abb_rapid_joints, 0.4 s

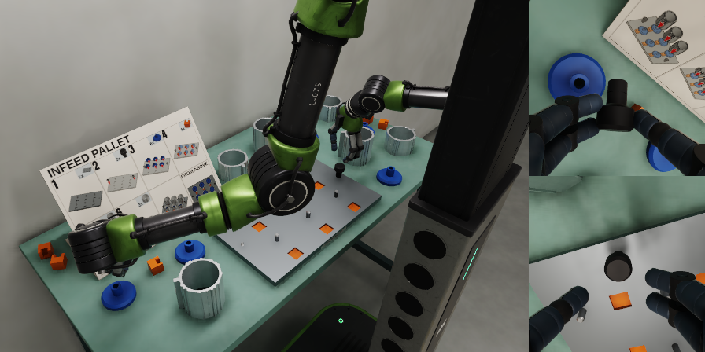R joints -11 -38 118 -20 -41 -143, 282 -198 118, 4 7 -100, -97 24 -2, 48, tips 0 -33 146, 12 32 146, -12 32 147. L joints 58 5 78 56 -99 58, 406 479 118, 35 -11 -93, 46 -84 28, 24, tips 0 21 145, 12 -20 146, -12 -21 146. Torso joints 836. Base. Camera -265 731 864, 53 -57 -62, -73 -68 0
T_ROB_R: MoveAbsJ [-10.8,-38.2,117.6,-19.9,-41.3,-143.0], vmax, fine, tool0;
T_ROB_R: g_MoveTo 47.6;
T_ROB_R: Set_thumb [0.0,-32.8,145.9];
T_ROB_R: Set_index [11.5,31.8,146.3];
T_ROB_R: Set_middle [-11.5,31.9,146.8];
T_ROB_L: MoveAbsJ [57.9,4.8,77.9,55.5,-99.2,58.5], vmax, fine, tool0;
T_ROB_L: g_MoveTo 24.5;
T_ROB_L: Set_thumb [0.0,20.9,145.0];
T_ROB_L: Set_index [11.5,-20.1,146.2];
T_ROB_L: Set_middle [-11.5,-21.1,146.4];
Set_torso [835.8];
Set_base [0.0,0.0,0.0];

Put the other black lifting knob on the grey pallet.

T_ROB_R: MoveAbsJ [-8.4,-31.2,112.8,-8.0,-51.9,-163.8], vmax, fine, tool0;
T_ROB_R: g_MoveTo 47.2;
T_ROB_R: Set_thumb [0.0,-32.8,145.4];
T_ROB_R: Set_index [11.5,31.9,146.2];
T_ROB_R: Set_middle [-11.5,31.8,146.9];
T_ROB_L: MoveAbsJ [50.8,-4.6,86.8,58.3,-99.7,95.9], vmax, fine, tool0;
T_ROB_L: g_MoveTo 9.5;
T_ROB_L: Set_thumb [0.0,7.1,140.1];
T_ROB_L: Set_index [11.5,-10.2,143.2];
T_ROB_L: Set_middle [-11.5,-9.3,142.5];
